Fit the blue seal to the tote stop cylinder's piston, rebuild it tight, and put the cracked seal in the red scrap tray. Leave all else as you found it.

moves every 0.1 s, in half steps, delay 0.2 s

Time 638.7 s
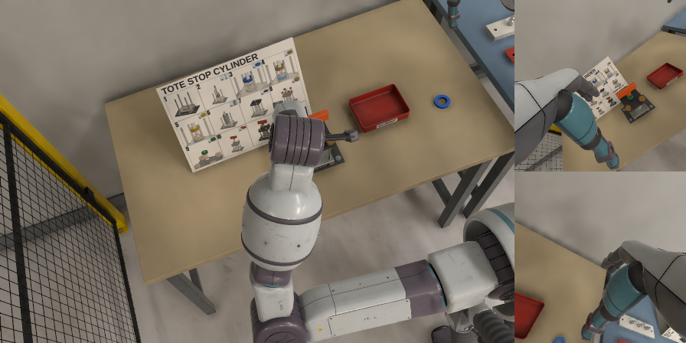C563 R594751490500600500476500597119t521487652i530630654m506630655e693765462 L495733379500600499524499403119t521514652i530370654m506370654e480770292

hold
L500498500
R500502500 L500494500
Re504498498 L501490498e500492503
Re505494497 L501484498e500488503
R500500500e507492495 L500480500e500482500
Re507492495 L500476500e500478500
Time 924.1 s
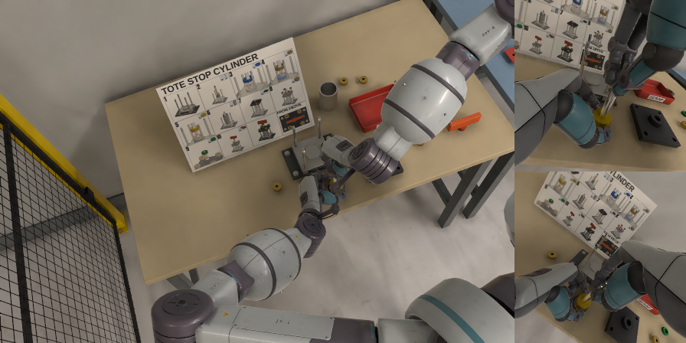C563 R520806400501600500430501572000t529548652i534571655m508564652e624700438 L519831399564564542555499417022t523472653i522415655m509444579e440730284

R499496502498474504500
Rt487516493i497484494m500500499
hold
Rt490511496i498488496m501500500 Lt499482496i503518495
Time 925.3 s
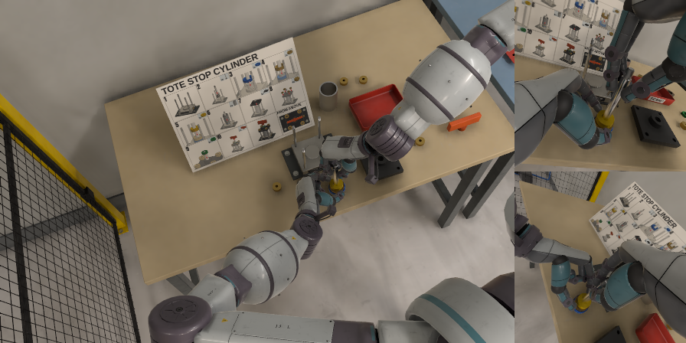C563 R520805400500600500413500548003t530546652i533575656m508564652e632697439 L515826396564564542555499417025t523474653i522413654m509444579e439726276

R499500497502598501500t492482500i500510499m501524501 L444462459t499510500i499489500m500501509
R499504497503594499500t495485500i500509500m501516501e405532483 L438470452t499506500m500500507
R498500499503560497500t498493501i500506501m500506502 L431468449e508496388
Rt500499501m500500501 L429470446m500500503
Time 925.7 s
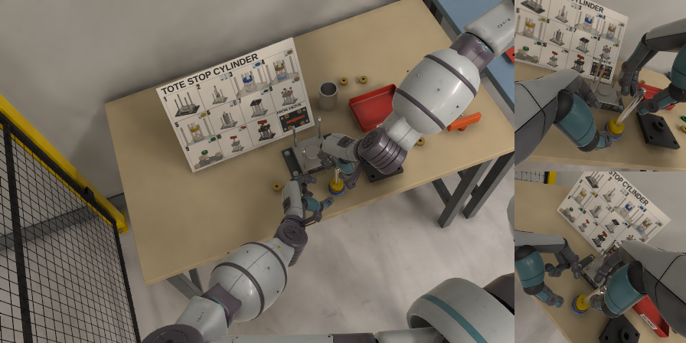C563 R520804400499600499452501588036t522529653i533585654m509587653e617702437 L504818388564564542555499417040t522484653i521401654m508446589e439721258

Rt500502500 L428468443
Rt500502500 L431470447
L444476459
L457484469
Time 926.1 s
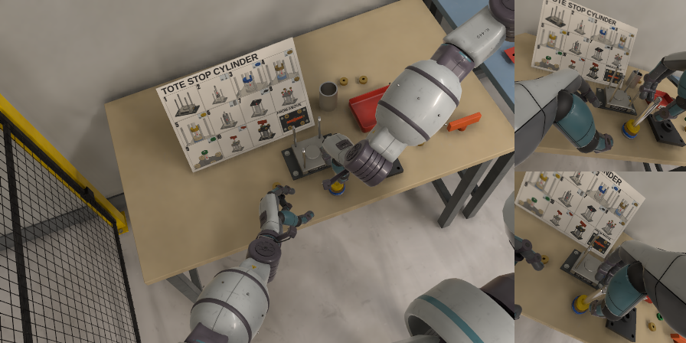C563 R520804400500600500468500595042t522526653i533589655m509589654e614702436 L489812376564564542555499417042t521485653i521399654m508446593e443719235

L465488474
L466488477
L470488479
L474488480500500500500
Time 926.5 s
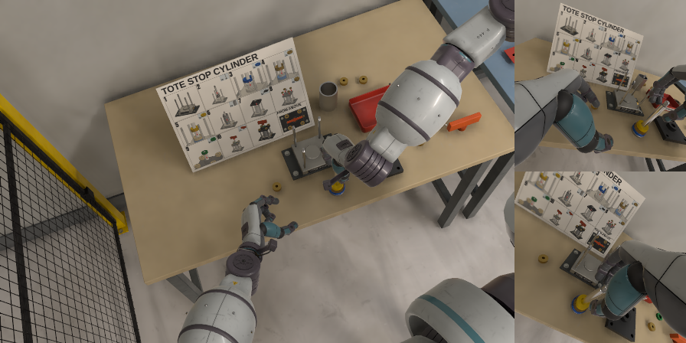C563 R520804400501600500468500595042t522527653i533589655m509589654e614702436 L479808368564564542555499417042t521485653i521399654m508446593e446717226

Re498500499 L476490481e509488480
Re498500499 L476492481e508486482
Re498500499 L476490481e507486483
Re498500499 L477492482e507488483
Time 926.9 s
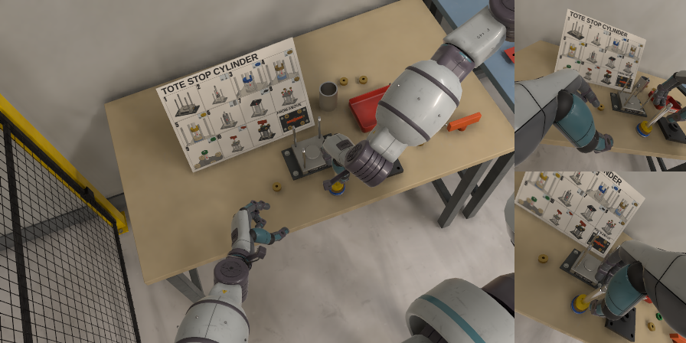C563 R520804400501600500468500595042t522527653i533589655m509589654e613702436 L473805364564564542555500417042t521485653i521399654m508446593e448715220

L485492489e507490490
Le501494498
hold
hold
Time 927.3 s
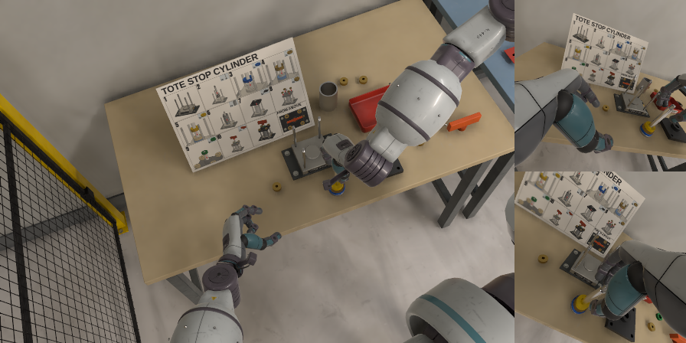C563 R520804400501600500468500595042t522527653i533589655m509589654e613703436 L470804361564564542555499417042t521485653i521399654m508446593e449714218

R502510501507500503500t500501500i500498500m500499500
R504518500515500506500t500505500i500495500m500495500
R503522499513500505500i500495500
R502522501t500501500i500499500m501500500
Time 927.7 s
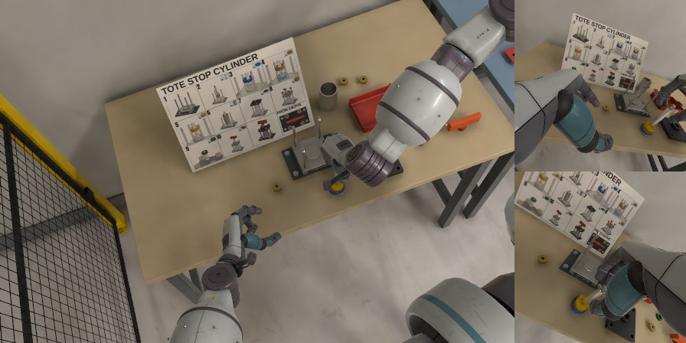C563 R520805400499600504468496595040t522527653i533588655m509589654e612704435 L470804361564564542555499417042t521485653i521399654m508446593e449713218

R502516501t500506499i500497499m500497499
Rt500501500i500499500m500498500
Rt500503500i500498500m500498500
Rt501510498i500494499m500495499
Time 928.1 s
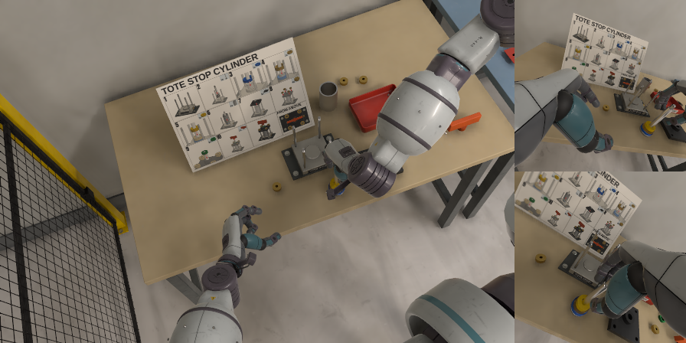C563 R521809400497600508468492594030t522533653i533584654m509585654e611706435 L470804361564564542555499417042t521485653i521399654m508446593e449713218

Rt499500500i500499500m500499500
R498502499t499501500i500497500m500496500
Rt499500501i500497501m500497501
R500502500m500496500
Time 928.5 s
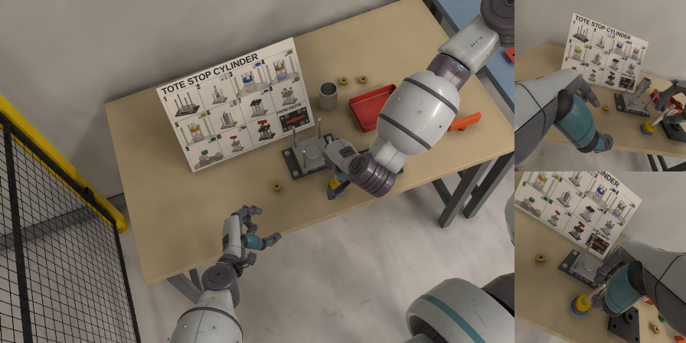C563 R521809400497600508468492594023t522537652i533580654m509581654e611706435 L470804361564564542555499417042t521485653i521399654m508446593e449713218

Rt500503500i500495500m500495500
Rt500504500i500494500m500495500
Rt500504500i500494500m500495500
Rt500499500i500494500m500495500
